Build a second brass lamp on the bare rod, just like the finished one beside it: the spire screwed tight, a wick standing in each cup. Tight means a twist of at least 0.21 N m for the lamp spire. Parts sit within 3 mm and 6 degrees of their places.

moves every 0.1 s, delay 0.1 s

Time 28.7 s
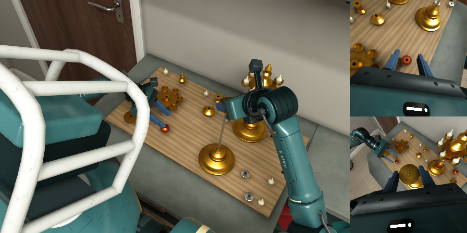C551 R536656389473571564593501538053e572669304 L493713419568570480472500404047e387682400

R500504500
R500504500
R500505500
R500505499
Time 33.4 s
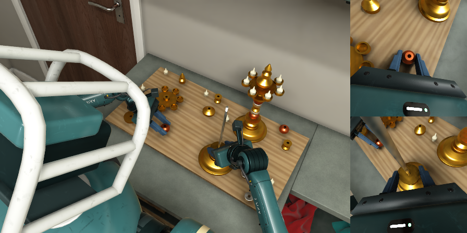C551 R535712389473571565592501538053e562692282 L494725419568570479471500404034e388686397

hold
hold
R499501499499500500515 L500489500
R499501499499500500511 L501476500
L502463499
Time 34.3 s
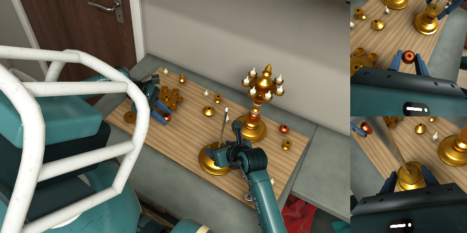C551 R535712389473572564592501538064e562692282 L498701415568570479471500404034e391679403

R509491481 L525459480
R515490470500497500503 L525460480
R520492462500494500489e512483460 L525459480
R525500458500489500500e510479457 L525459480
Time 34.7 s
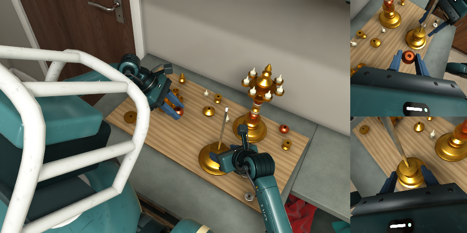C551 R540709379471572564591501541066e566686270 L508686407568570479471500404034e403674408

R526508459500485500484 L524459480e533487507
R527511461500484500500 L524460480
R526512464500484500497 L525461481
R521509471500487500500 L524461481
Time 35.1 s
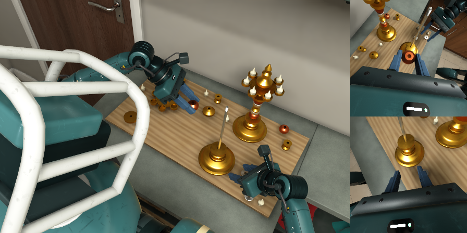C551 R552712360457571555579501561042e569677256 L519667398568570479471499404034e418667410

R514506479500491500500 L522464482
R507504489500495500500 L517472487
L511482492
R500500500 L505490496
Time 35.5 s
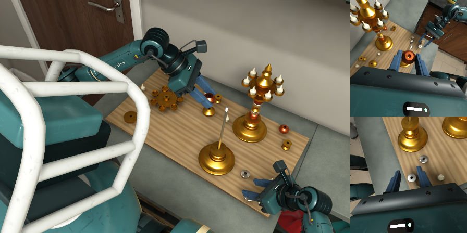C551 R556714355452571551574501568042e569675253 L527655392568570479471499404034e428659411

L502495497
L501497499
hold
hold
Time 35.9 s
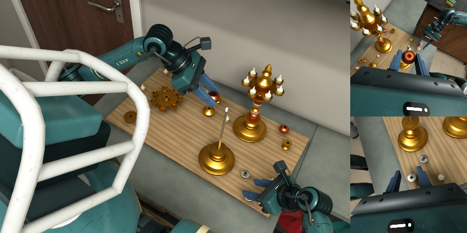C551 R556714354452571551574501568042e569675253 L528654391568570479471499404034e429658411

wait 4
R501501500
hold
hold
hold
L510501496
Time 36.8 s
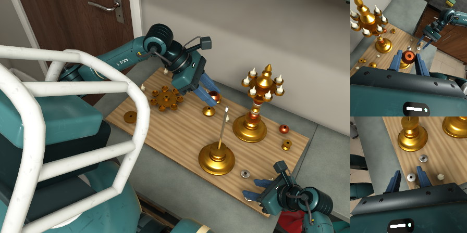C551 R556714354452571551574501568042e569675253 L528654391568570479471499404034e429659411

L520502493
L524502492
L520502494
L511502497
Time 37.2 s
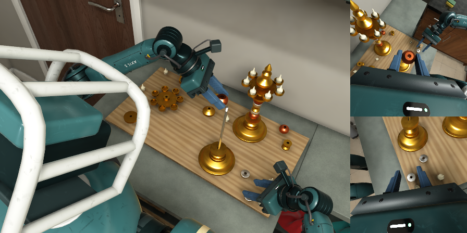C551 R557714354452571551574501568042e569675253 L535655388568570478471499404034e437657409

L503503499
L500504500
L500505500
L500505500
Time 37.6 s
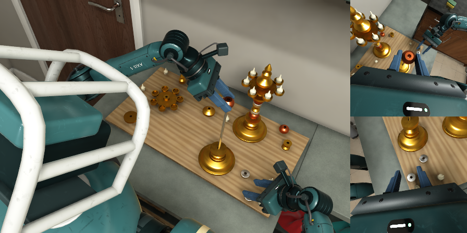C551 R556714355452571551574501568042e569675253 L537656388568570479471499404034e437658408

L500505500
hold
hold
hold
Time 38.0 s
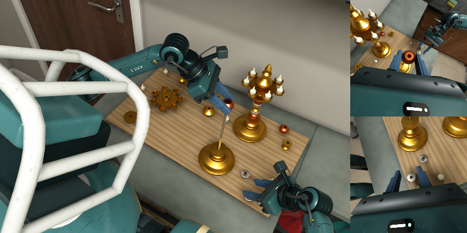C551 R556714355452571551574501568042e569675253 L537658388568570479471499404034e436659408

L499501500500500499500
L498502500499500496500
L498503500499500495500
L498504500499500497500
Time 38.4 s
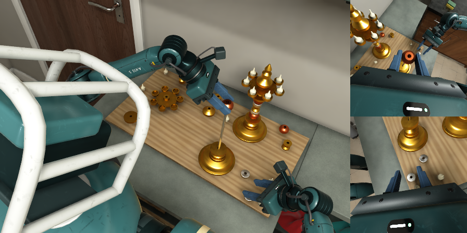C551 R557714355452571551574501568042e569675253 L537659388571566478471500404034e434662408

L498505500499500498500
L499505500
L499505500500500502500
L500505500501500504500
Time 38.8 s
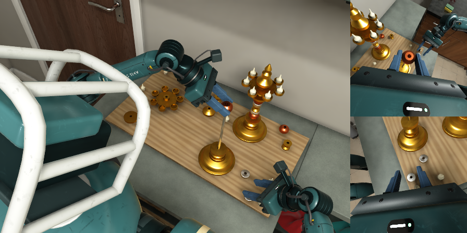C551 R556714354452571551574501568042e569675253 L537661388572566478471499404034e433664408

L500504500502500504500
hold
hold
R500508500 L500508500500501502500
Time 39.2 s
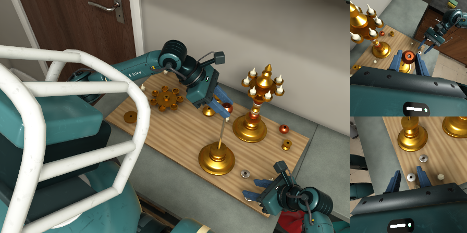C551 R556714354452571551574501568042e569675253 L537662388570568479471500404034e434662408

R500517500 L500517500
R500521500 L500526500500500501500
R500521500 L500531500
R499519499 L500534499
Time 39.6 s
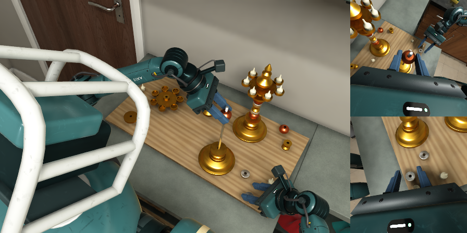C551 R557722354452571551574501568042e568678253 L537672388569570479471499404034e433667407

R499516500500500500475 L499536499
R500509500 L499537500
L499538500
L499537500
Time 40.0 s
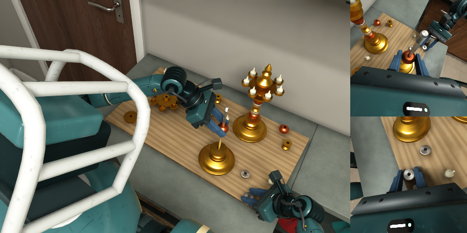C551 R556726354452571551574501568029e567680253 L537688388569570479471500404034e429675404

L500536500
L499534500
L499530500e496515491
L499524500
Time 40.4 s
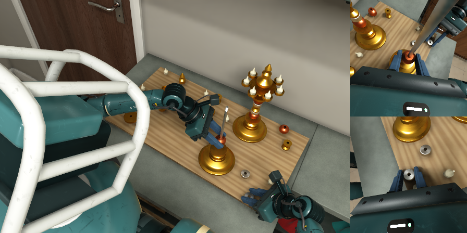C551 R556726354452571551574501568029e567680253 L537704388569570479471500404034e426682401

L500517499
L500508499
hold
L499499500
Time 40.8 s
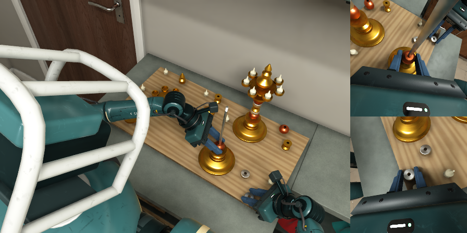C551 R556726354452571551574501568029e567680253 L538708388569570479471500404034e426684399

hold
R500499500 L499500500500500500515
R500489500 L500500500500500500511
R500476501
R499462503 L500499500
R497453506500501500500
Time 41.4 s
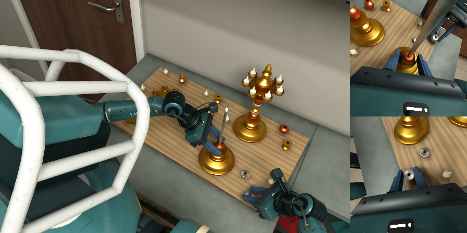C551 R556720355452571551574501568029e569676253 L537708388569570479471500404045e426684399

R493450511500502500500
R489452517500503501500 L498499501
R487453521500504501500 L490496503
R486453522500504500500 L481492508500499500500
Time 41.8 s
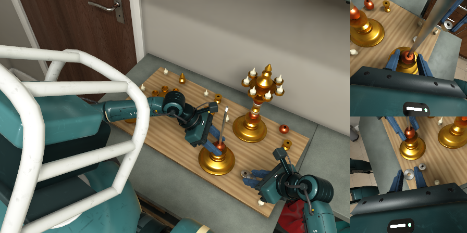C551 R553699360454571553576501565029e573673259 L537707388569570479471500404045e424683400

R486453523500504500500 L477490519500496500500
R486453523501504500500 L480491531500492500503
R486454522501504500500 L494498541500488501500
R486454522500504500500 L508505548500484501497
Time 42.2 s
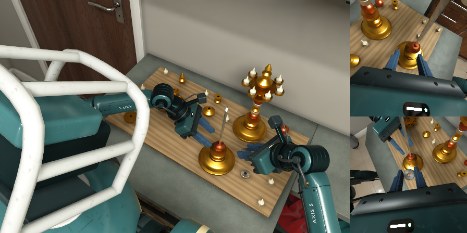C551 R547679370457571556580501560029e576671274 L528703398570570485479500402048e417682403

R487454522500504500500 L516507550500482500500
R488458520500504501500 L515508551500482500500
R491468515501503501500 L515509550500482500500
R494479509501502500500 L515509551501482500500
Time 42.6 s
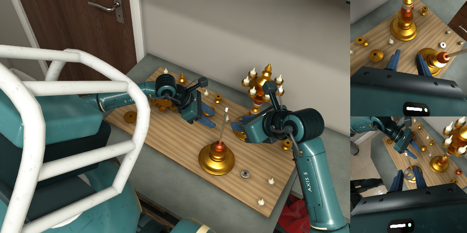C551 R542660379460571558583502555029e577665290 L534707420571570502505499400043e424680403

R497488505 L515508550501482500500
R499494503 L514508550501482500500
R499497502 L513508549501482500503
L512507546501483500500
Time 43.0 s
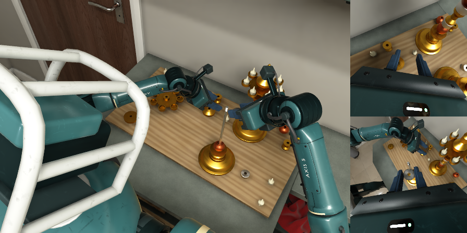C551 R541656381461571559584501554029e577663293 L540710441568570521530499405043e435676401

L510506536501487500495
L507504525500491500500
L504502514500495500500
hold
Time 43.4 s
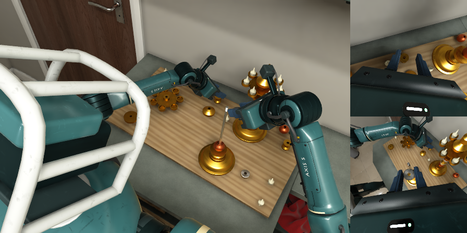C551 R540655381461571559584501554029e577663293 L544713455563570532546499411041e445671399

L500500500501499500500
hold
hold
hold
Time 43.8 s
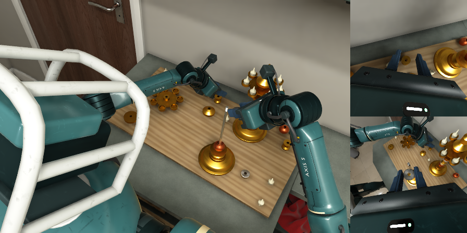C551 R540655381461571559584501554029e577663293 L544713455563570533547499412041e445671399

hold
hold
L500501500
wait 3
R495501509
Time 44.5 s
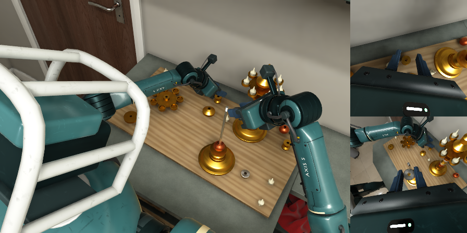C551 R540655381461571559584501554029e577663293 L544713455563570533547499412041e445671399

R489502517
R487502521
R489502518
R494502510
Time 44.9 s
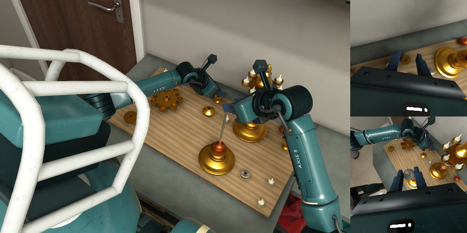C551 R536656389461571559584501554029e575663301 L544713455563570533547499412041e445671399

R498504503e497505504
R500505500 L500500500
R500505500
R500505500
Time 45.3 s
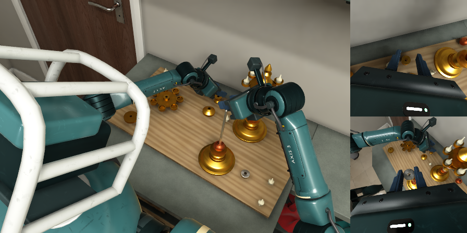C551 R535658390461571559584501554029e574665301 L544713455563570533547499412041e445671399

R500506499
hold
R500501500
hold
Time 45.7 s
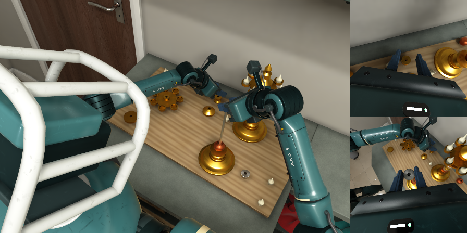C551 R535660390461571559584501554029e574666301 L544713455563570533547499412041e445671399

hold
R500500500501500501500
R501501499503500502500
R501503498504500503500
R501504498504500503500
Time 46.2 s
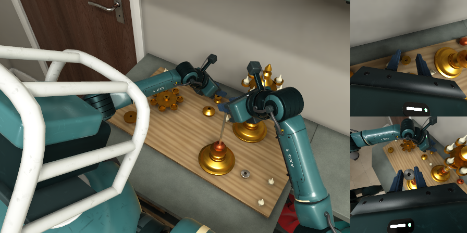C551 R535660390460568561584501554029e574668298 L544713455563570533547499412041e445671399

R501505499
R501506499
R501506499499500499500
R501506500497500498500
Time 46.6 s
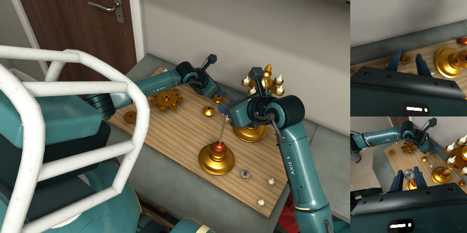C551 R535662390459566563584501554029e574670296 L544713455563570533547499412041e445671399

R500504500496500497500
R500502500497501498500
hold
hold
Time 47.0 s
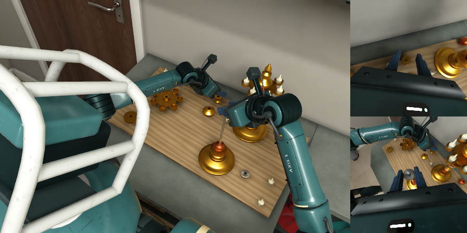C551 R535664390461569561585501553029e574669298 L544713455563570533547499412041e445671399

R500509500499499499500 L500508500
R500519500498499499500 L499517500
R500527500498500499500 L499522500
R500532500 L500521500
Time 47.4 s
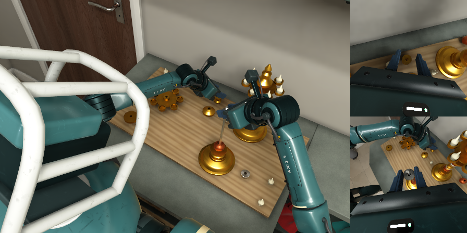C551 R535671390461571559584501554029e573671296 L544719455563570533547499412041e446673398

R500536500 L501519499
R500538500 L500516500500500500474
R500538500 L500509500
R500537500
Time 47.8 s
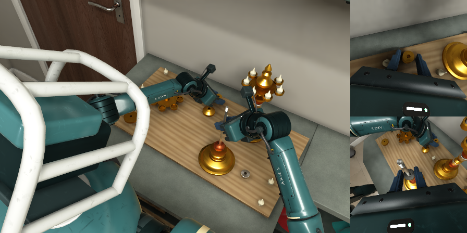C551 R535687390461571559584501554029e571678291 L544725455563570533547499412028e448674396

R500535500 L500500500
R500532499
R501525500
R500518500
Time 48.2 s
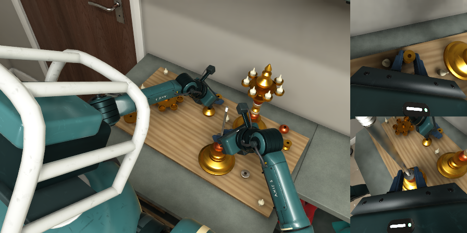C551 R535699389462571559584501554029e569682287 L544725455563570533547499412027e448674396

R500509500
hold
hold
R500500500500500500515 L500488500
